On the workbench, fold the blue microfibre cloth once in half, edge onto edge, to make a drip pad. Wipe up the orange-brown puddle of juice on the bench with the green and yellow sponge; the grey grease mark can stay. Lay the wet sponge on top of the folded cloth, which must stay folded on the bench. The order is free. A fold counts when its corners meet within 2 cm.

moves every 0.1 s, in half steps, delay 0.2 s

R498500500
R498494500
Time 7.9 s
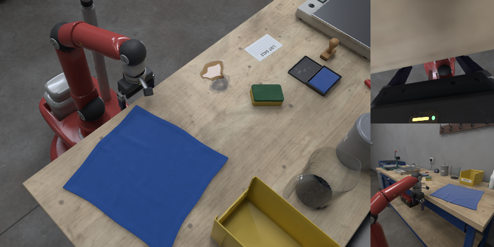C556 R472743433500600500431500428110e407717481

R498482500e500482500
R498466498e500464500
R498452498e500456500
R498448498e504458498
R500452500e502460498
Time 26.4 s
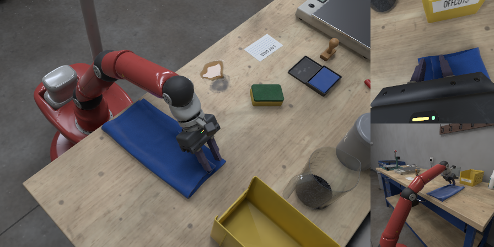C556 R531713360545578456434496425034e451708442

R530498524500498494500
R540500530502496492500
R544506532502498492500
R542504530502498492500
R534496528500498492505
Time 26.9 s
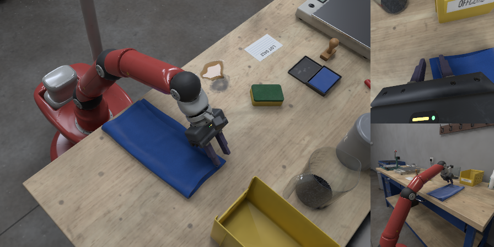C556 R540713366549576457434500424034e453708444

R518480520498498490500
R498462518496498490506
R476450522496500492500
R460450532
R434466545502500504500
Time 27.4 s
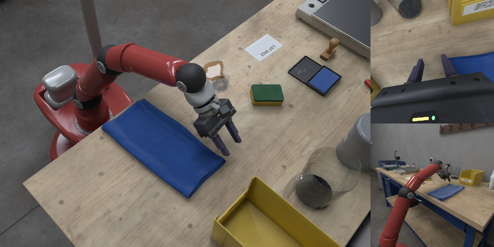C556 R543707372555571456435503424044e451706448

R414490549508500512500
R402500551510500516500
R402502551512500518500
R404502553512502518500
R404502551512502518500
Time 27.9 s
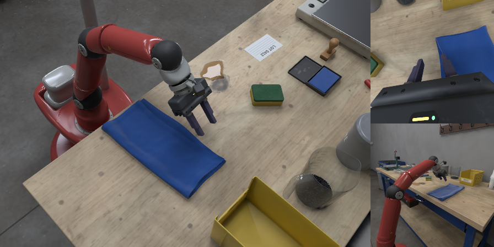C556 R521703385548579461435502424044e435698459

R402502551512500518500
R402502551512500516500
R402502553510502516500
R402500553510502518500
R404500551512500518500
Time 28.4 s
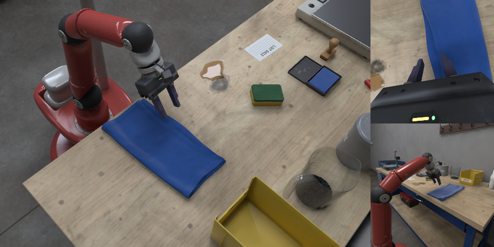C556 R496704399535588469434499425044e419695469

R410500547512500516500
R428500537508502514500
R452500524506502510500
R476500512
hold
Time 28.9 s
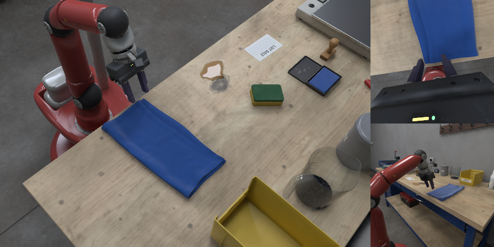C556 R475704410523594476434497425044e409695476

hold
hold
hold
hold
R498500496
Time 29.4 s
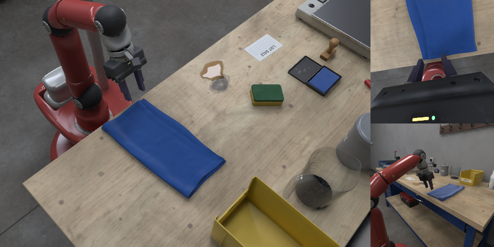C556 R475704411522595476434497425044e408695476

hold
hold
hold
R502516498502498498500e492500496
R508532494
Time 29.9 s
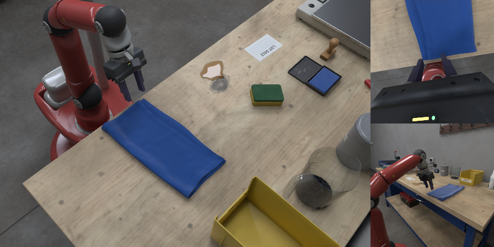C556 R475705410523595476434497425044e409695476

R508542492504498498500
R506542492504498498500
R502534496502498498500
R500522498500498498487
R496510496
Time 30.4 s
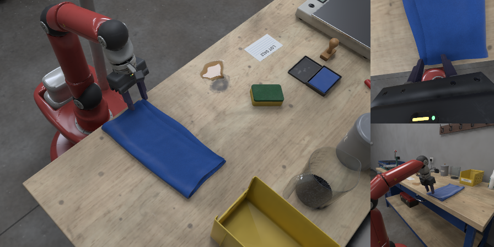C556 R477715409524595479435500424044e406695477

R494504494500500500484
R492500492
R492500492500500500490
R492500492
R492500492500500500494
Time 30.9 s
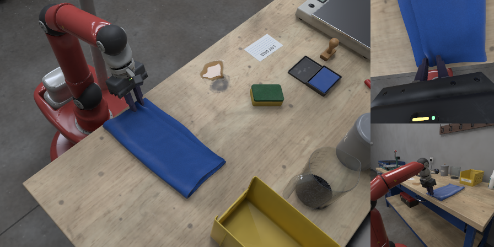C556 R475716407525595479436500423011e405695477

R492500492500500500494
R494498492
R494490494
R496480496
R498474500500500500490
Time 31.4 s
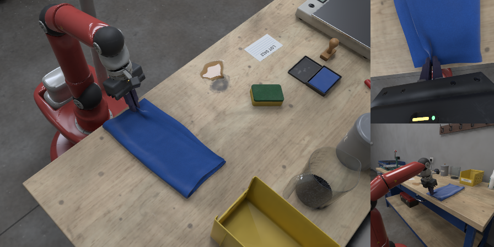C556 R474715406525595479436500423005e406695476

R500476500
R498486500
hold
hold
hold
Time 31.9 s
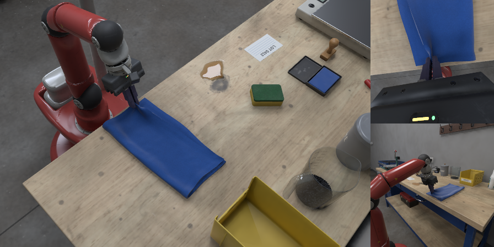C556 R474711406524595479436500423004e408695475

R500482492
R500466484
R502458482
R504456488
R510470502
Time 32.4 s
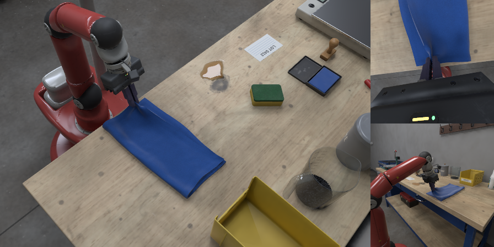C556 R474705403525595479436500423004e412695472

R516490516
R512514524
R504534522
R498542518
R496540514
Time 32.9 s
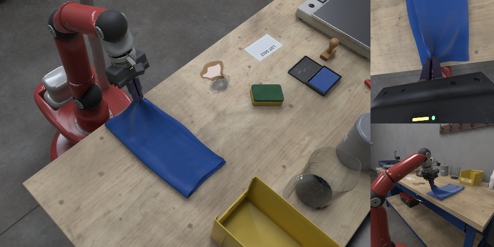C556 R478705407524595479436500423004e412695473

R496534510
R496528506
R496516500
R496504500
hold
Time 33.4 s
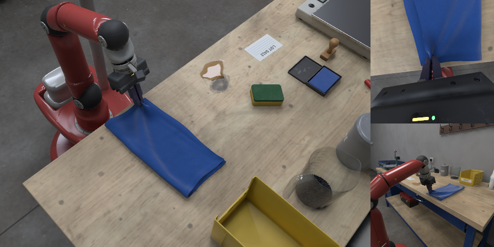C556 R477713409525595479436500423004e407695476

hold
R498500498500500500513
hold
hold
R498498500
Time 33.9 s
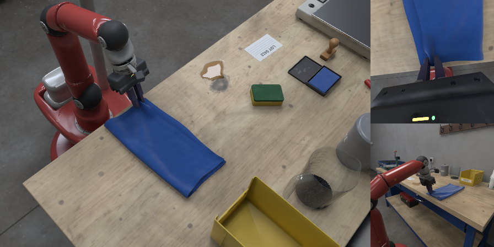C556 R477713409524595479436500423017e406695476

R498498500500500500517
R498492500
R500486500
R502472500498502498500
R508460500494500498504
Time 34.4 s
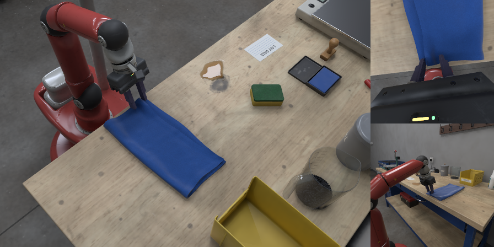C556 R477712409524595479436500423034e407695476

R530452504492494496500
R556454507490488494508
R582470511488482492500
R598488513490478490507
R606498513490476490500
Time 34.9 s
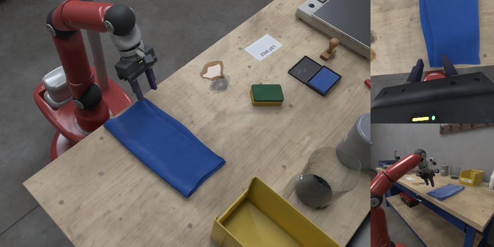C556 R489701411530592474442496419046e414695472

R606498513488476488508
R604498515488474488500
R604498515488474488507
R604498513488476488500
R604498513488478488508
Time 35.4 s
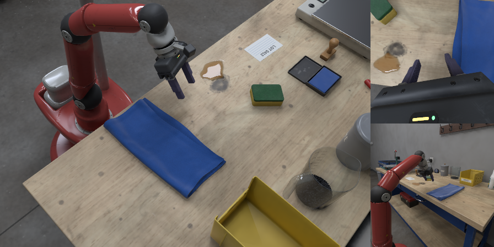C556 R518701415545585473461492408068e427696467

R604500515488478488500
R604502515486478486507
R604502515486478486500
R602502515486478488507
R602504513486478488500
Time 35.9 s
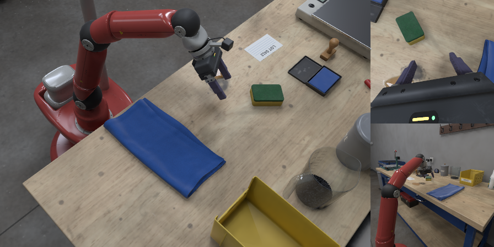C556 R547702419559577474480483403083e442699463

R594502513486480488503
R572500511490484490500
R548500508492490492500
R520498502496494494500
hold
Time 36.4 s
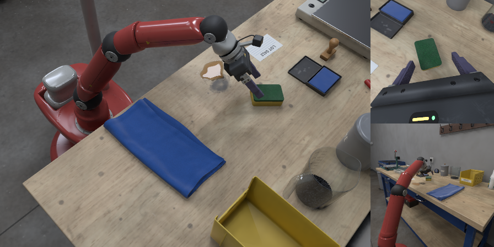C556 R570703422569569477494474404093e457705459

R496496500
hold
R498500500502500500500
R502506500510496500500
R508512500518492502500
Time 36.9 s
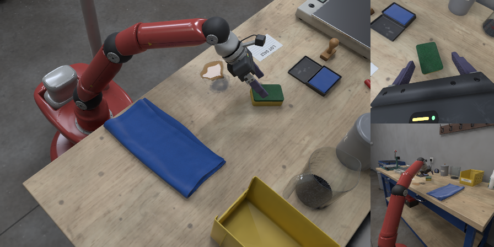C556 R571703423570568478494474404093e457706459

R514518500526490502500
R518520500530488502500
R518526502526490502500
R520534502518492500500
R518532504
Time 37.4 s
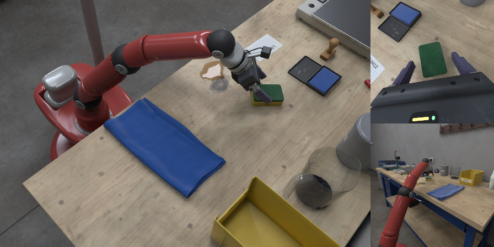C556 R575709423569572499503496400093e465712450

R512526502502498500500
R506514502
hold
hold
R496498500500500500461
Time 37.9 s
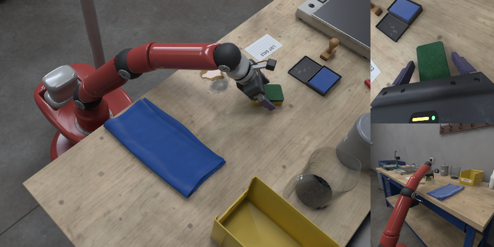C556 R579715423569572504506500400093e466713449

hold
hold
hold
hold
R496498498500500500497
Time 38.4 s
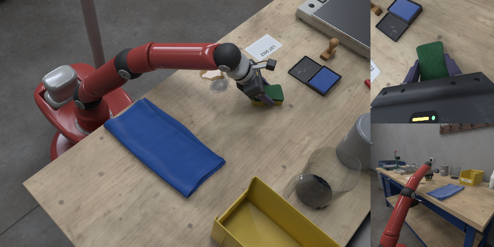C556 R578715423569572504506500400055e466713449

hold
R498498500
hold
hold
R492480504
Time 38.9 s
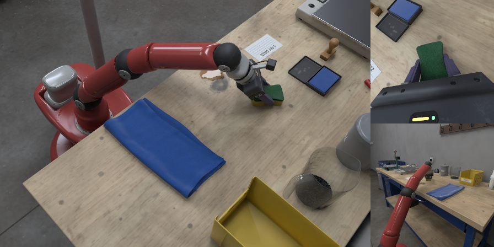C556 R578714423569572504506500400053e466713449

R484462510
R464460526
R444470543
R426480555500500498500
R421496559
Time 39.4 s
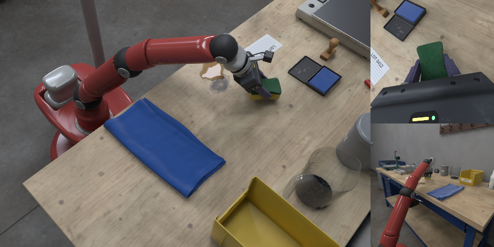C556 R572708428569572504506500400053e460709453

R419502561
R419502561
R421502561
R421502561
R421502561
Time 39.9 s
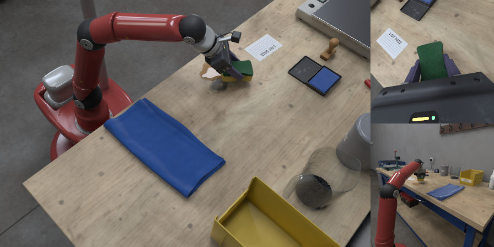C556 R549708446570571504505500400053e432696467

R423500557
R438500545
R458500530
R478502516
hold
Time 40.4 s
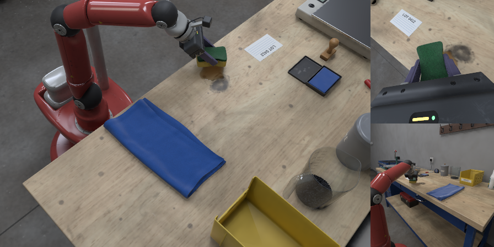C556 R533708458570572503505500400053e413695477

hold
hold
hold
R498514500
R498530498
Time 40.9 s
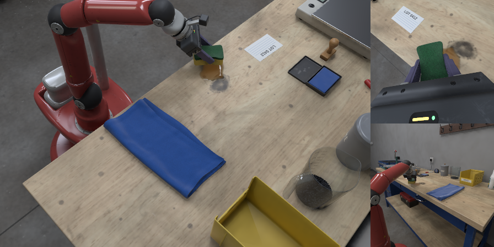C556 R533709458570572504505500400053e412695477

R500530486
R500524472
R500514454
R502504446
R507502440
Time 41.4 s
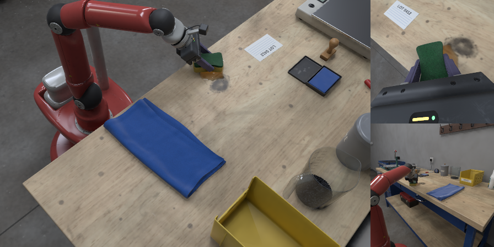C556 R533715453570572504506500400053e412695477

R516502448
R526502478
R532500512
R520500540
R504500554
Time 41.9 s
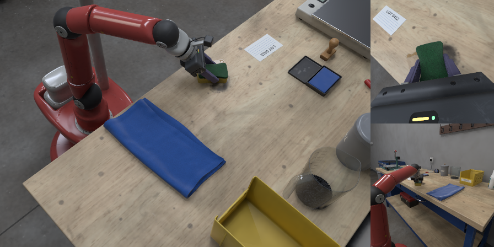C556 R538715445569572504505500400053e418695473

R493500560
R487500556
R472500524
R462500492
R472500462
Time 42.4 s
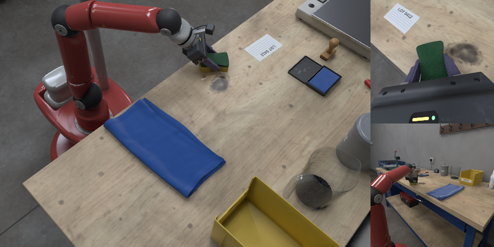C556 R536715457570572503505500400053e413695476

R490500446
R503500440
R509500444
R526500470
R536502500
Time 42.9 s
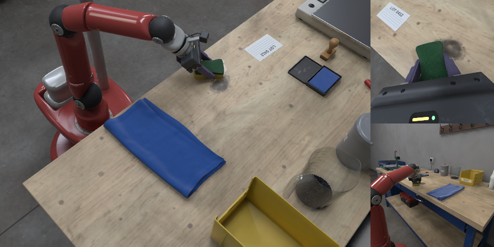C556 R534715445570572504506500400053e415695475

R526500532
R508500550
R499500562
R491498560
R472496540
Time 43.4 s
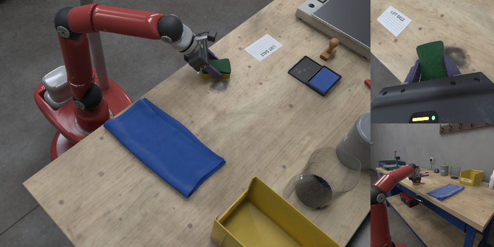C556 R539715453570572503505500400053e417695474

R456490516
R460468492
R474448474
R474450452500504500500
R465466432500508500500
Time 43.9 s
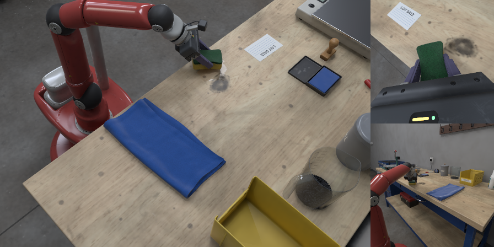C556 R531709455570572504505500400053e411695477

R457480416500512500500
R455492410500514500500
R455498406500514500500
R455498408500514500500
R453498406500516500500
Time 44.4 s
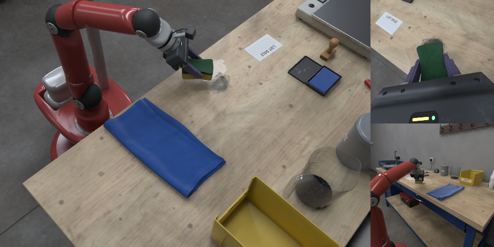C556 R520704431569572496494500400053e410695476

R453498406500516500500
R453498408500514500500
R453500408500514500500
R453500406500516500500
R451498406500516500500
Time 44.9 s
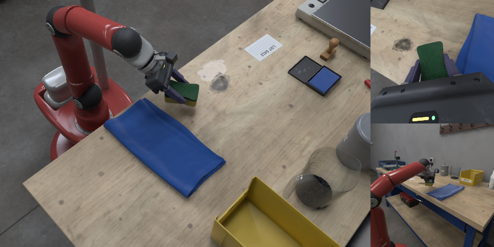C556 R509704408568572487481500402053e412695474

R451498408500514500500
R455498412500514500500
R463498430500512500500
R474498452498508500500
R486498476
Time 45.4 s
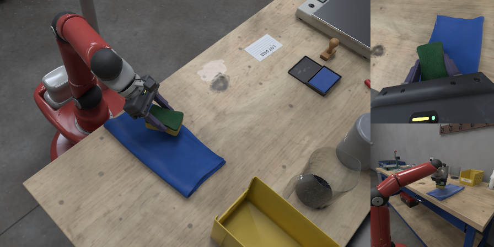C556 R497704385566572479469501405053e418695467

hold
hold
hold
hold
hold
